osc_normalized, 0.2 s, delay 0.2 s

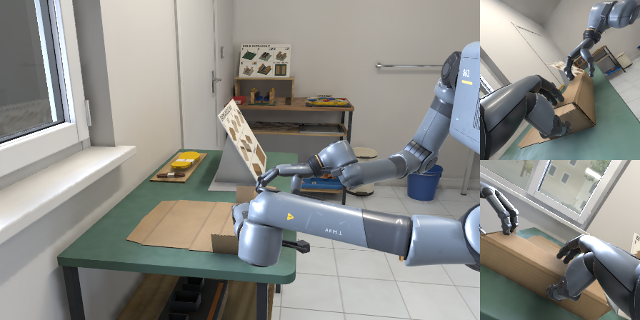R 578 -53 77, 44 20 -88, 89 -2 45, 60, tips 17 8 123, 27 85 125, 6 85 124, -16 84 121. L 616 129 66, 18 -59 -79, -22 76 -62, 44, tips 17 -17 123, 26 -76 125, 6 -79 124, -15 -78 121. Base. Camera 515 919 489, 15 -94 -29, -99 -16 -1

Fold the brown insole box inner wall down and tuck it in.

[-0.001, -0.108, 0.069, -0.023, 0.105, -0.084, -0.26, 0.000, 0.000, 0.000, 0.000, 0.000, 0.000, 0.000, 0.000, 0.000, 0.000, 0.000, 0.000, 0.002, 0.000, -0.005, 0.005, 0.001, 0.007, 0.10, 0.000, 0.000, 0.000, 0.000, 0.000, 0.000, 0.000, 0.006, 0.002, 0.000, 0.000, 0.000, 0.000, 0.000, 0.000]
